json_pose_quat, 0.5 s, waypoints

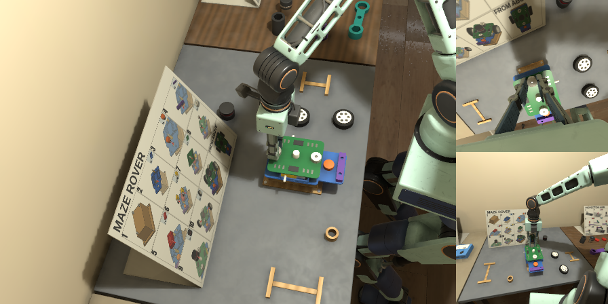R 388 167 115, 1 0 -100, 12 -99 0, 24. Base. Camera 148 757 1140, 28 -44 -85, -90 -42 -8
{"arm": {"position": [0.388, 0.167, 0.115], "rotation": [0.001, -0.998, -0.059, -0.003], "gripper": 0.024}, "base": [0.000, 0.000, 0.000]}

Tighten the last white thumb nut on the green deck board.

{"arm": {"position": [0.386, 0.167, 0.114], "rotation": [0.000, -0.963, 0.269, -0.002], "gripper": 0.020}}
